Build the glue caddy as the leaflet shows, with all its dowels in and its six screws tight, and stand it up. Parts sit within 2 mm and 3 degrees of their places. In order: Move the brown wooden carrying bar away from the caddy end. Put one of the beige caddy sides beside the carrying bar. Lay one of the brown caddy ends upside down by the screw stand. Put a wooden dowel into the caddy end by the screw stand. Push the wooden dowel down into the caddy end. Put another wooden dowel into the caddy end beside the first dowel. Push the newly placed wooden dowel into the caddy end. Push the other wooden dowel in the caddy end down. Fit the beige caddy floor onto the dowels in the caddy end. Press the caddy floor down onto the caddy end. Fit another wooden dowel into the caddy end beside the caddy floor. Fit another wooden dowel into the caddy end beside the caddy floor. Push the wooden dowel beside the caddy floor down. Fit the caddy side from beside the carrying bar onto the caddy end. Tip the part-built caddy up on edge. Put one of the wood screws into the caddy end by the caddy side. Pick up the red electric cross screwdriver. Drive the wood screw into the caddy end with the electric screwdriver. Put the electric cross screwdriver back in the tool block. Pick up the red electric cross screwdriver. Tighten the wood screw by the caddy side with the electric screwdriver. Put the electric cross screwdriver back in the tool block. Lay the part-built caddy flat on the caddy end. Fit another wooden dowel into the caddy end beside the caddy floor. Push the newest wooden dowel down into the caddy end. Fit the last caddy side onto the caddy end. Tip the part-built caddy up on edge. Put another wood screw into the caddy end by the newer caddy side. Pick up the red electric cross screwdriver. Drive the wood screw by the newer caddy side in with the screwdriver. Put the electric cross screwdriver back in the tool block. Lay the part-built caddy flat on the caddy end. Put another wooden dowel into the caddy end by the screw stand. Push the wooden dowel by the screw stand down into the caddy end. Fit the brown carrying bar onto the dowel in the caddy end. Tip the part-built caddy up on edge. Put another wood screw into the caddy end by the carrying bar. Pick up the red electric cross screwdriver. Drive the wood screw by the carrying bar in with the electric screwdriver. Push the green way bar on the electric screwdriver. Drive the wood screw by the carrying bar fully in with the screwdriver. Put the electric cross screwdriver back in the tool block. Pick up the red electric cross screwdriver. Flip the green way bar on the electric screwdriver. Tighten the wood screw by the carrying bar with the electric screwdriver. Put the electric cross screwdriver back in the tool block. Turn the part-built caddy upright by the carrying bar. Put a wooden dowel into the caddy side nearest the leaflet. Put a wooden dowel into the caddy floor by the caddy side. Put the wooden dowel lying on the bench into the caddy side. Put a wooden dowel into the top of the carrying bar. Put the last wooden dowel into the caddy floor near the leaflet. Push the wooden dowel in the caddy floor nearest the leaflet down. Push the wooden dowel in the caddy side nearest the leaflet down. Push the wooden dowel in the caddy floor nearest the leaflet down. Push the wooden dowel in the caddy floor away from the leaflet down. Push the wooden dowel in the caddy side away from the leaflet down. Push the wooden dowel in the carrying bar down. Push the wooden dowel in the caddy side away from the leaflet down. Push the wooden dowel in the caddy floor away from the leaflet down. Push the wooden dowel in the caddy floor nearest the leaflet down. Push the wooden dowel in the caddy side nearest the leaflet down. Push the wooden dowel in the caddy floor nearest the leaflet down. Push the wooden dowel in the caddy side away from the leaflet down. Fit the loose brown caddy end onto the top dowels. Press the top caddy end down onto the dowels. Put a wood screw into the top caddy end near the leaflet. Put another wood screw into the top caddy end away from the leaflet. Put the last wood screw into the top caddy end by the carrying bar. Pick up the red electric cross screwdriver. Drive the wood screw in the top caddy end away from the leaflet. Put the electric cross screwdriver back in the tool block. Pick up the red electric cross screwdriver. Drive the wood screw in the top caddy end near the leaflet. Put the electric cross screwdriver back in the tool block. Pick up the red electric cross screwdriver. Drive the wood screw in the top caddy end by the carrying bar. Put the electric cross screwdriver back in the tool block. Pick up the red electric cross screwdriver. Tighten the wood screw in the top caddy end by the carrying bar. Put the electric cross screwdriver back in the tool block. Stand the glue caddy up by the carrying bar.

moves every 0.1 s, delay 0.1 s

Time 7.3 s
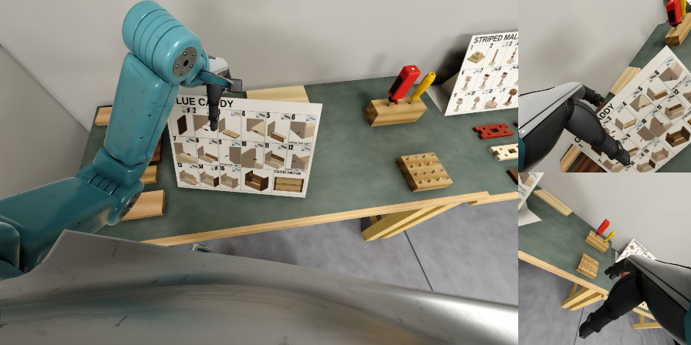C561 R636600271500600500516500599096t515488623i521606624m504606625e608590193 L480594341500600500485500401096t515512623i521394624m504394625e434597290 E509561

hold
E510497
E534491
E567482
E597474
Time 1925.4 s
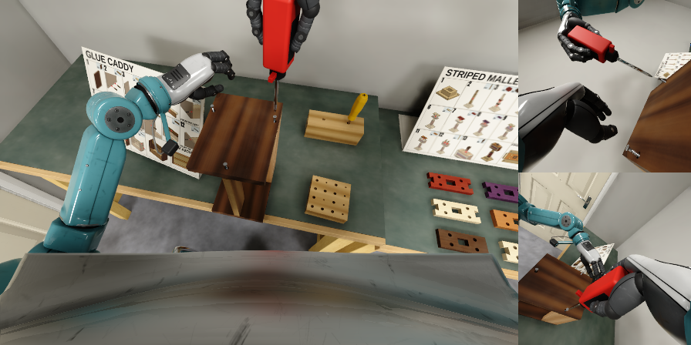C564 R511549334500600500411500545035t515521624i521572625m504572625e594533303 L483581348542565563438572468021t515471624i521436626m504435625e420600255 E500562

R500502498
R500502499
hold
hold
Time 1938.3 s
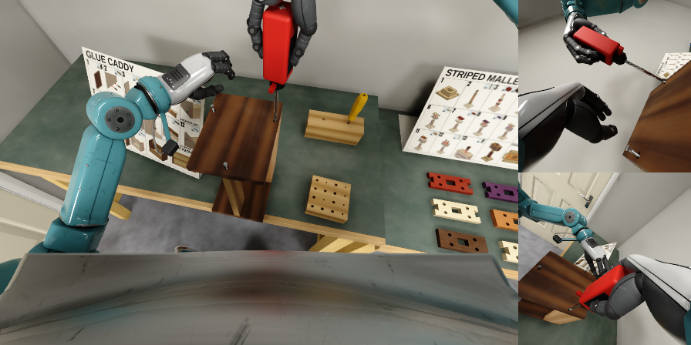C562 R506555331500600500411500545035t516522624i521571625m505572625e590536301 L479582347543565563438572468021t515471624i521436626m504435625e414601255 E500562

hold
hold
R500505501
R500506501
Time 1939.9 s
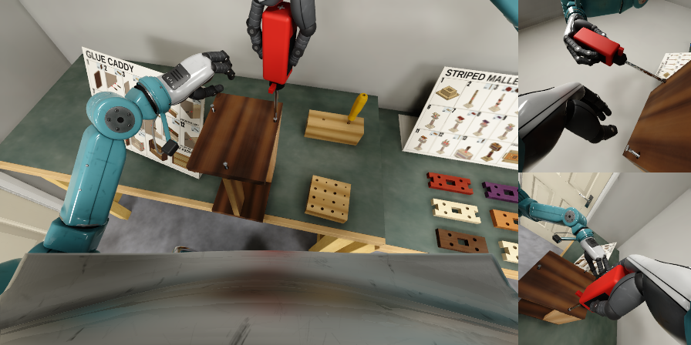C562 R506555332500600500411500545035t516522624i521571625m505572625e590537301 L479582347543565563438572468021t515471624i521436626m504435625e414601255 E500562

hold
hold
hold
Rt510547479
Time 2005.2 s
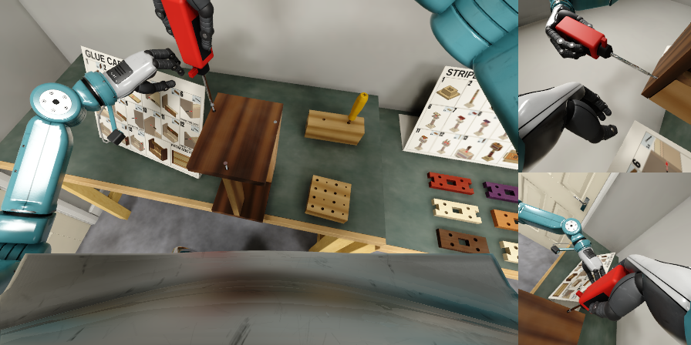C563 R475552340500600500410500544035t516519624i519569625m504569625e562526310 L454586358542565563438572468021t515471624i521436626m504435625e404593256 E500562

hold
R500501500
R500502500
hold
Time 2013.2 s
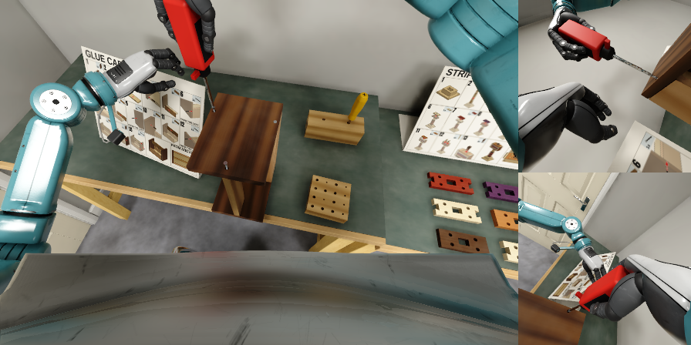C562 R471555340500600500411500545035t514519624i519568625m505569625e557528308 L449587357543565563438572468021t515471624i521436626m504435625e399594255 E500562

hold
hold
Rt509548480m499480491
hold
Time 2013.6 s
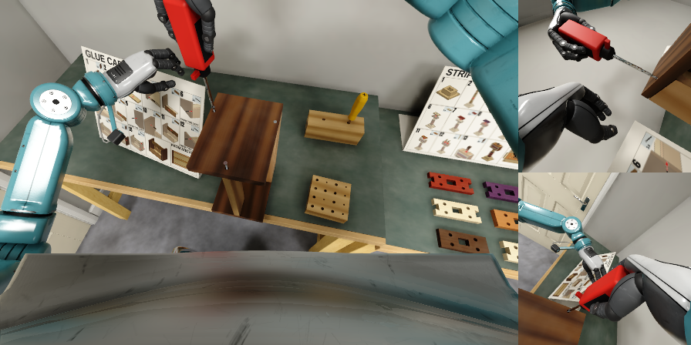C562 R471555340500600500411500545035t514519624i519568625m504569625e557528308 L449587357543565563438572468021t515471624i521436626m504435625e399594255 E500562

hold
R500505501m502482493
hold
hold
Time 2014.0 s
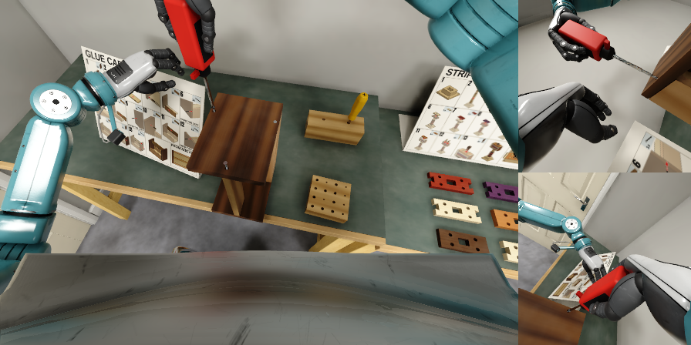C562 R471555340500600500411500545035t515519624i519568625m502568625e557528308 L449587357543565563438572468021t515471624i521436626m504435625e399594255 E500562

R500506501
hold
R500507501
hold
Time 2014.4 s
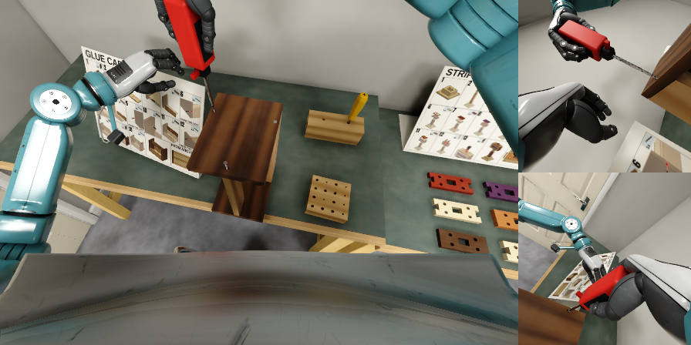C562 R471555340500600500411500545035t515519624i519568625m502569625e557528308 L449587357543565563438572468021t515471624i521436626m504435625e399594255 E500562

R500508500
R500509500
Rt507548480
hold
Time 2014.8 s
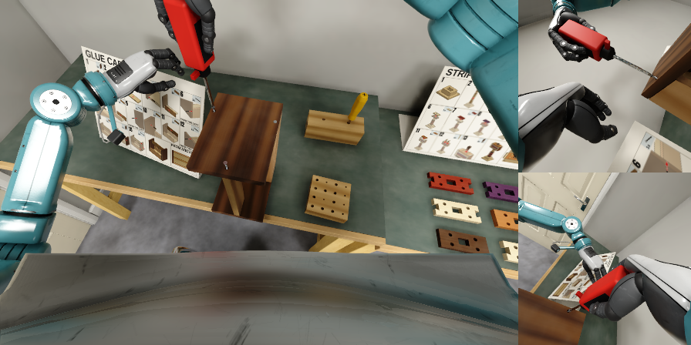C562 R471555340500600500411500545035t515519624i519568625m502569625e558528308 L449587357543565563438572468021t515471624i521436626m504435625e399594255 E500562

hold
hold
hold
R501508501
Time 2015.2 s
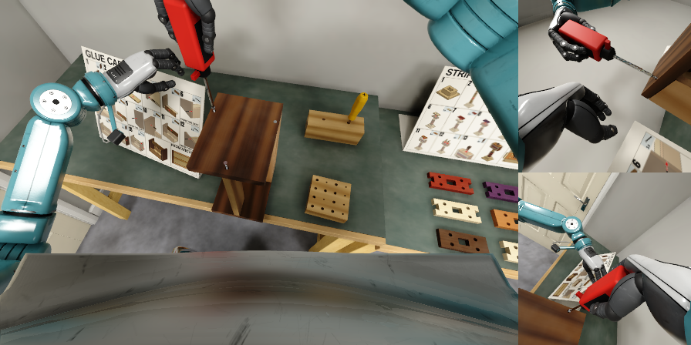C562 R471555340500600500410500545035t514519624i519568625m503569625e558529308 L449587357543565563438572468021t515471624i521436626m504435625e399594255 E500562

hold
hold
hold
hold
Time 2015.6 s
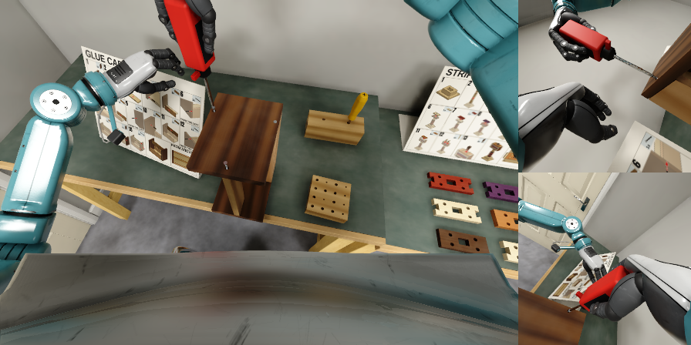C562 R471555340500600500410500545035t514519624i519568625m503569625e558529308 L449587357543565563438572468021t515471624i521436626m504435625e399594255 E500562

hold
hold
hold
hold
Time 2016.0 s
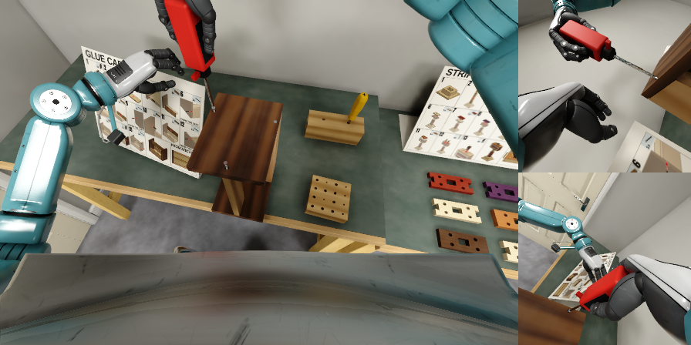C562 R471556340500600500410500545035t514519624i519568625m503569625e558529308 L449587357543565563438572468021t515471624i521436626m504435625e399594255 E500562

hold
hold
Rt507547480m502482492
hold
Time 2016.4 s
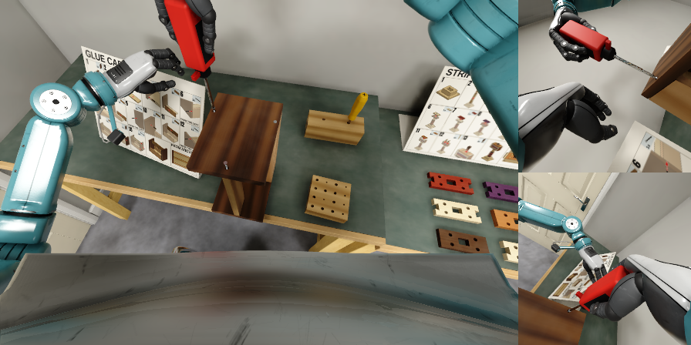C562 R471556340500600500410500545035t514519624i519568625m503569625e558529308 L449587357543565563438572468021t515471624i521436626m504435625e399594255 E500562

hold
hold
R500508502
R500509502
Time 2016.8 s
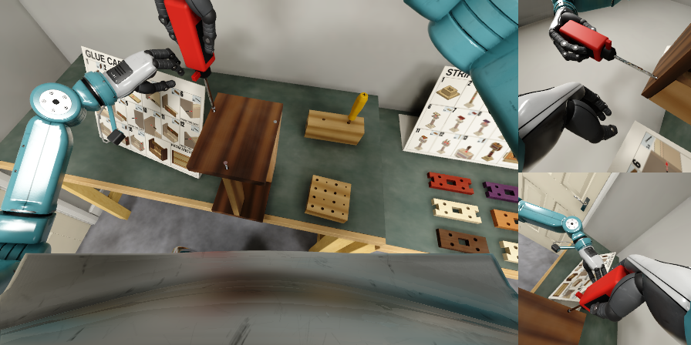C562 R471556340500600500410500545035t513519624i519568625m504569625e558529308 L449587357543565563438572468021t515471624i521436626m504435625e399594255 E500562

hold
R501510502
R501510502
hold
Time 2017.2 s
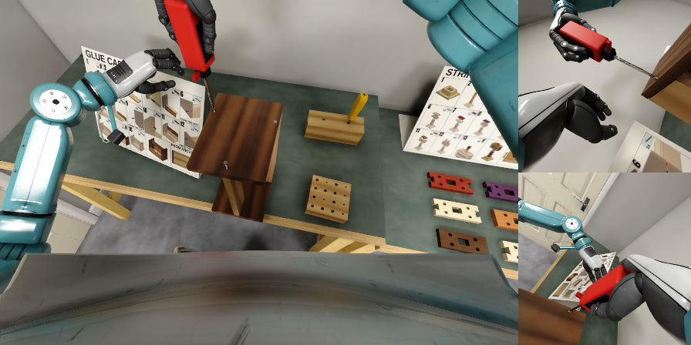C562 R471556340500600500410500544035t513519624i519568625m504569625e558529308 L449587357542565563438572468021t515471624i521436626m504435625e399594255 E500562

hold
Rm500480492
hold
hold
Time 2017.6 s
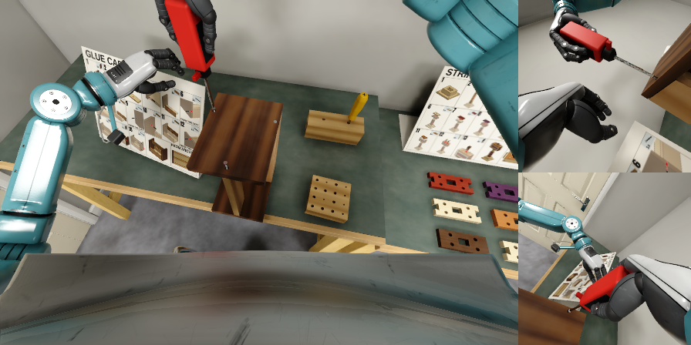C562 R471556340500600500410500544035t512519624i519568625m503569625e558529308 L449587357543565563438572468021t515471624i521436626m504435625e399594255 E500562

hold
Rm502482493
hold
hold
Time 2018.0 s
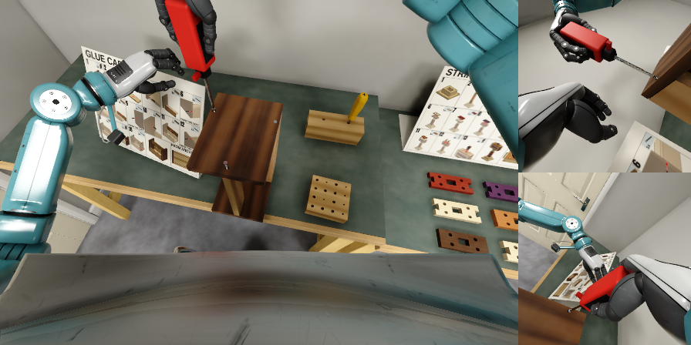C562 R471556340500600500410500544035t512519624i519568625m502569625e558529308 L449587357543565563438572468021t515471624i521436626m504435625e399594255 E500562

hold
hold
hold
hold
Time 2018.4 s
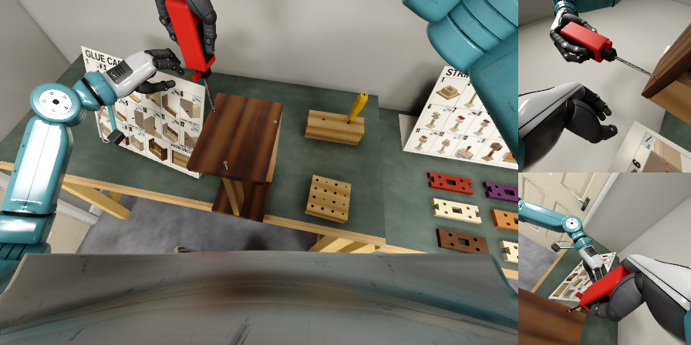C562 R471556340500600500410500544035t512519624i519568625m502569625e558529308 L449587357543565563438572468021t515471624i521436626m504435625e399594255 E500562

hold
hold
hold
Rt510547481m502481492
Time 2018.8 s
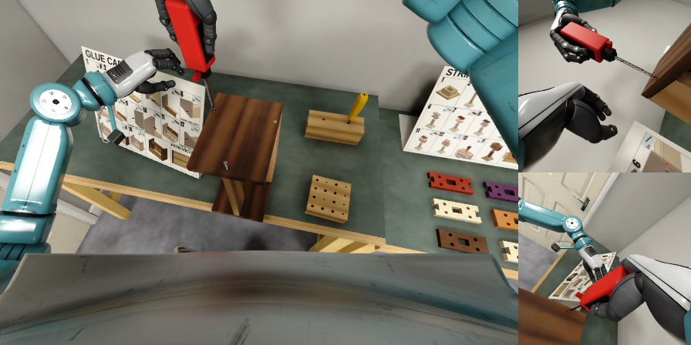C562 R471556340500600500410500544035t512519624i519568625m502569625e558529308 L449587357543565563438572468021t515471624i521436626m504435625e399594255 E500562

hold
hold
R500509501
hold
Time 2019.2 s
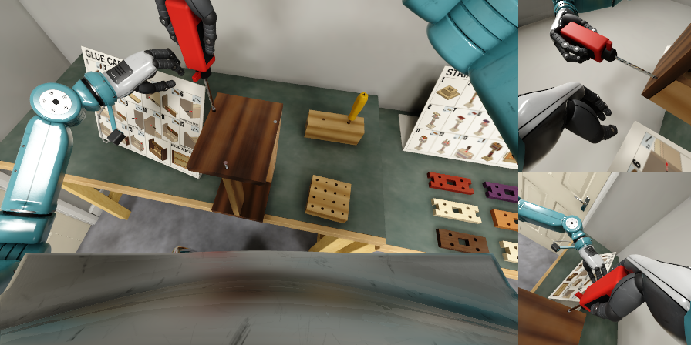C562 R471556340500600500410500544035t513519624i519568625m503569625e558529308 L449587357543565563438572468021t515471624i521436626m504435625e399594255 E500562

hold
R500510501
hold
R501511500
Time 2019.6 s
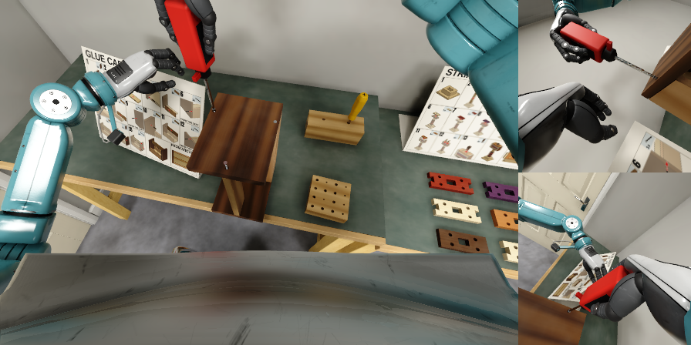C562 R471556340500600500410500544035t512519624i519568625m503569625e558529308 L449587357543565563438572468021t515471624i521436626m504435625e399594255 E500562

hold
Rt508548479m502482493
hold
hold
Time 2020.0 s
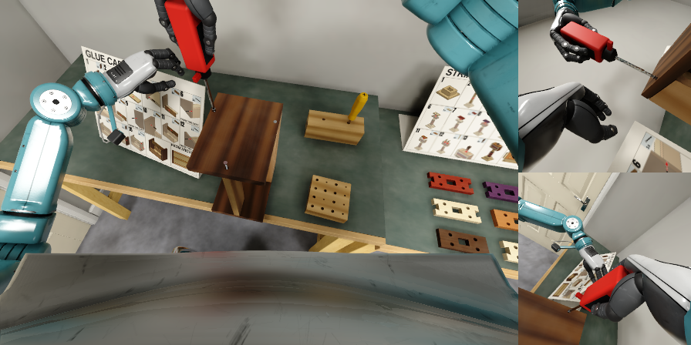C562 R471557340499600500410499544035t511519624i519568625m504570625e558530308 L449587357543565563438572468021t515471624i521436626m504435625e399594255 E500562

hold
hold
hold
hold
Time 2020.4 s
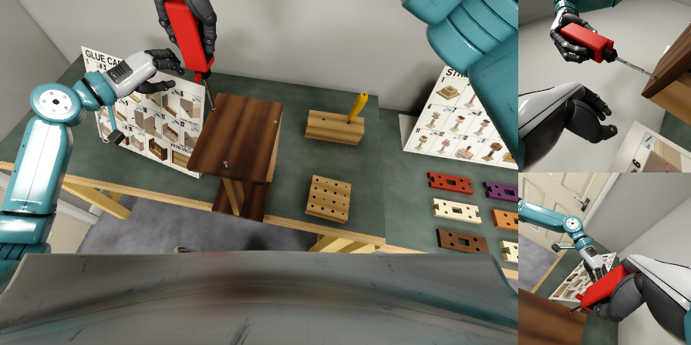C562 R471557340499600500410499544035t508520623i520568625m505571626e558530308 L449587357543565563438572468021t515471624i521436626m504435625e399594255 E500562

hold
hold
Rt514547480m500479492
hold
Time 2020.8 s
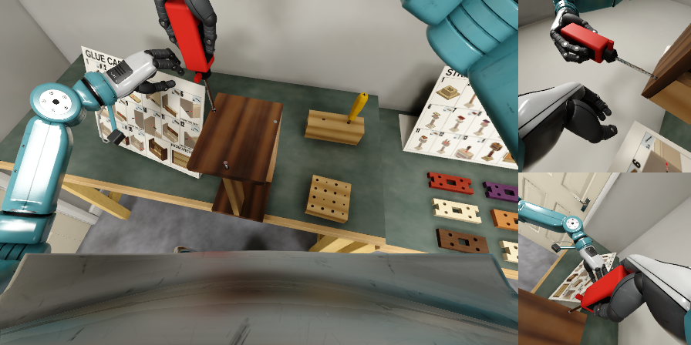C562 R471557340499600500410499544035t508520623i520568625m505571626e558530308 L449587357543565563438572468021t515471624i521436626m504435625e399594255 E500562

hold
hold
hold
hold
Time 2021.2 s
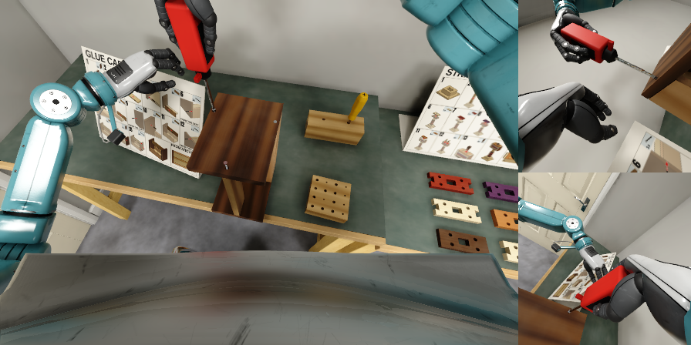C562 R471557340499600500410499544035t509520623i520568625m504571626e558530308 L449587357543565563438572468021t515471624i521436626m504435625e399594255 E500562

hold
hold
hold
hold
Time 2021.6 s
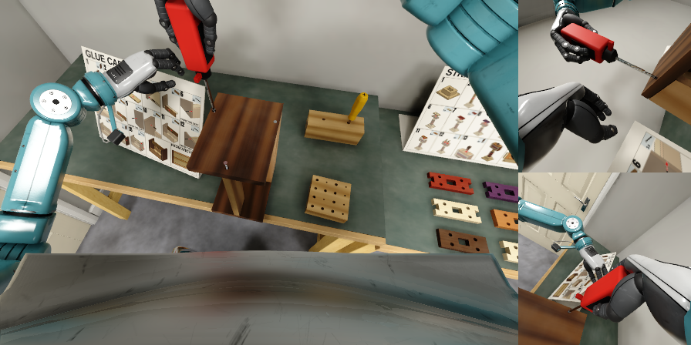C562 R471557340499600500410499544035t509520623i520568625m504571626e558530308 L449587357543565563438572468021t515471624i521436626m504435625e399594255 E500562

Rt514547480
hold
R501510501
hold
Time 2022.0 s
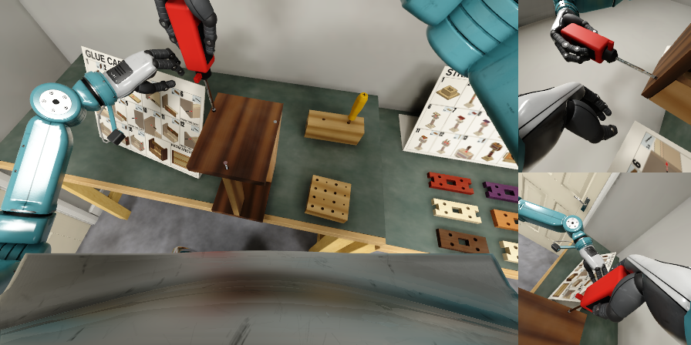C562 R471557340499600500410499544035t509520623i520568625m504571626e558530308 L449587357543565563438572468021t515471624i521436626m504435625e399594255 E500562

R501511501
hold
Rt511547480
hold
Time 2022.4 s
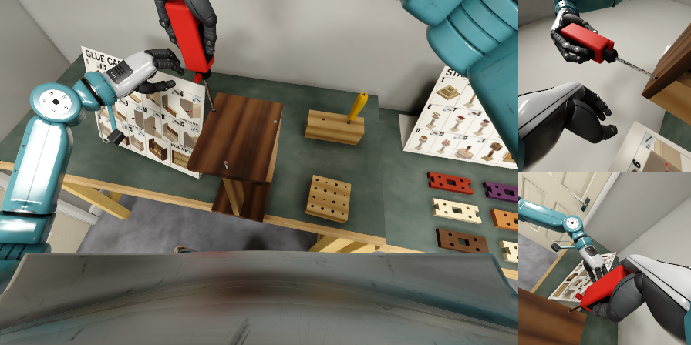C562 R471557340499600500410499544035t509520623i520568625m504571626e558530308 L449587357543565563438572468021t515471624i521436626m504435625e399594255 E500562

hold
hold
hold
hold
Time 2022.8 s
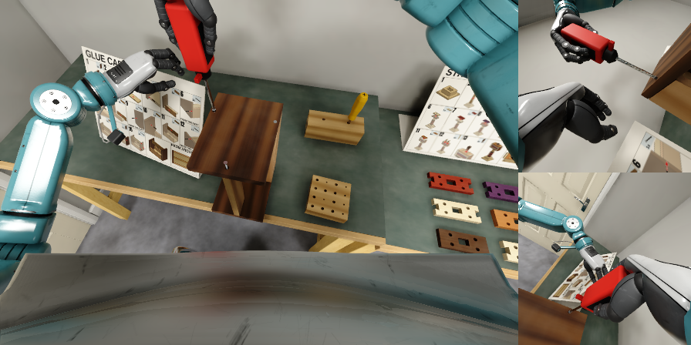C562 R470557340499600500410499544035t507520623i520568625m504572626e558530308 L449587357543565563438572468021t515471624i521436626m504435625e399594255 E500562

hold
hold
hold
hold
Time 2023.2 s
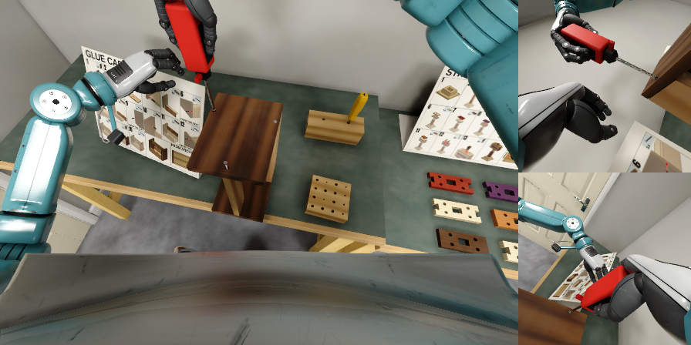C562 R470557340499600500410499544035t507520623i520568625m504572626e558530308 L449587357543565563438572468021t515471624i521436626m504435625e399594255 E500562

hold
hold
hold
hold
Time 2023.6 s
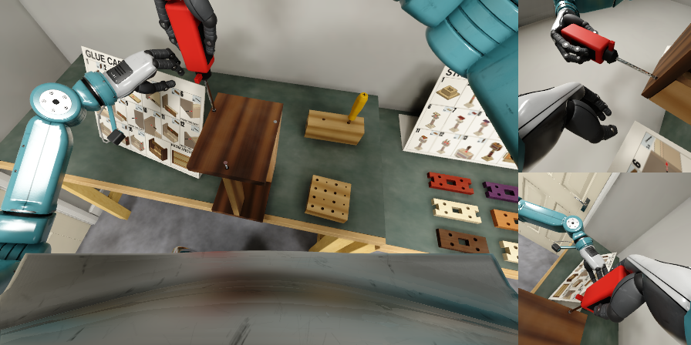C562 R470557340499600500410499544035t507520623i520568625m504572626e558530308 L449587357543565563438572468021t515471624i521436626m504435625e399594255 E500562

hold
hold
hold
hold
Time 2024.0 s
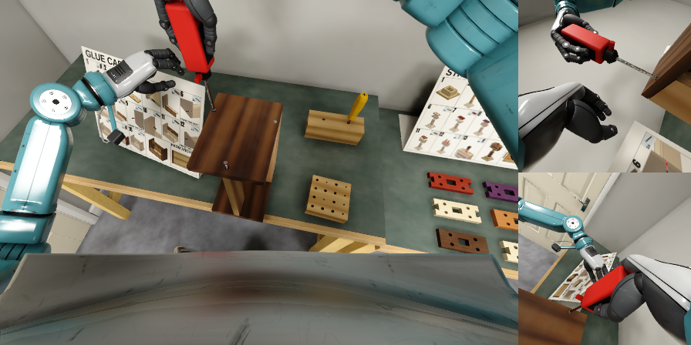C562 R470557340499600500410499544035t507520623i520568625m504572626e558530308 L449587357543565563438572468021t515471624i521436626m504435625e399594255 E500562

hold
hold
hold
hold
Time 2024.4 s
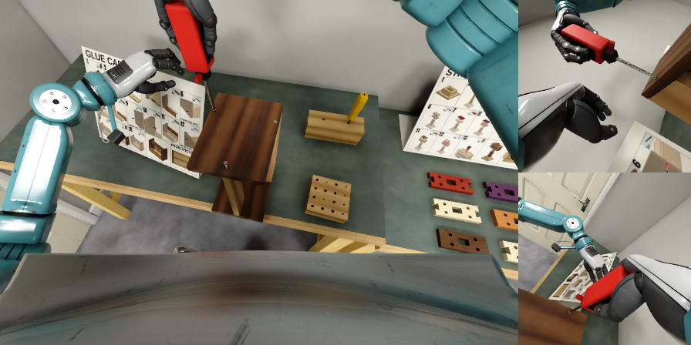C562 R470557340499600500410499544035t507520623i520568625m504572626e558530308 L449587357543565563438572468021t515471624i521436626m504435625e399594255 E500562

R502511501
R502512501
hold
hold
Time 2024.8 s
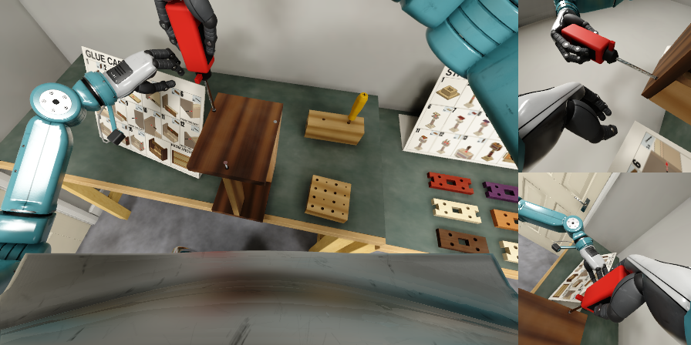C562 R470558340498600500410499544034t506520623i520568625m504572626e558530308 L449587357543565563438572468021t515471624i521436626m504435625e399594255 E500562

hold
hold
hold
hold
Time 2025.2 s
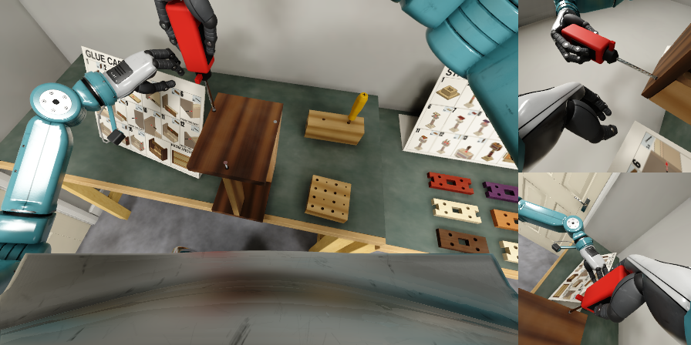C562 R470558340498600500410499544034t506520623i520568625m504572626e558530308 L449587357543565563438572468021t515471624i521436626m504435625e399594255 E500562

hold
hold
hold
hold
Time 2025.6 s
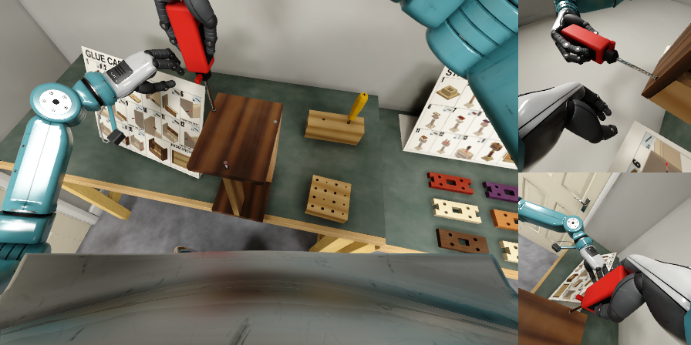C562 R470558340498600500410499544034t506521623i520568625m504572626e558531308 L449587357543565563438572468021t515471624i521436626m504435625e399594255 E500562

hold
hold
R502512502
R501513502
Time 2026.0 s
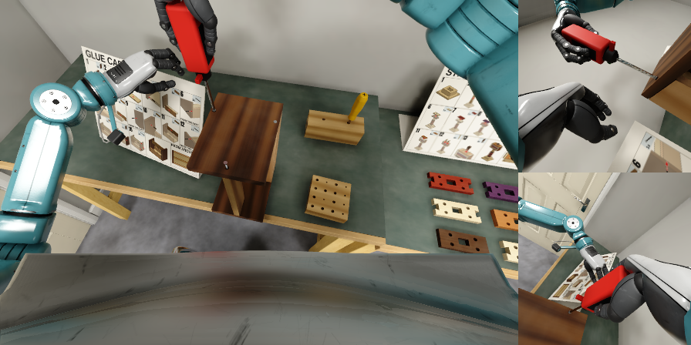C562 R470558340498600500410499544034t506521623i520568625m504572626e558531308 L449587357543565563438572468021t515471624i521436626m504435625e399594255 E500562

hold
R502513502
hold
hold
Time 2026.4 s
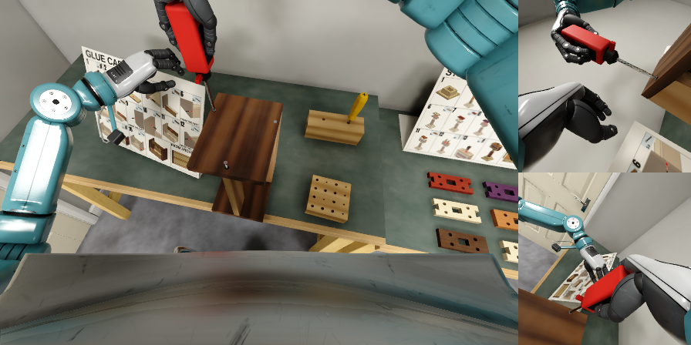C562 R470558340498600500410499544034t506521623i520568625m505572626e558531308 L449587357543565563438572468021t515471624i521436626m504435625e399594255 E500562

hold
hold
hold
hold
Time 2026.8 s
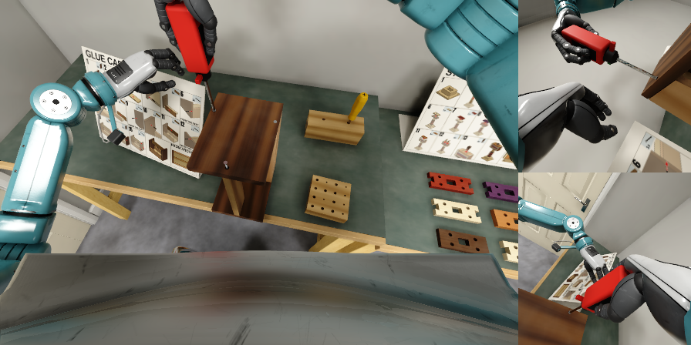C562 R470558340498600500410499544034t505521623i520568625m505572626e558531308 L449587357543565563438572468021t515471624i521436626m504435625e399594255 E500562

hold
hold
hold
hold
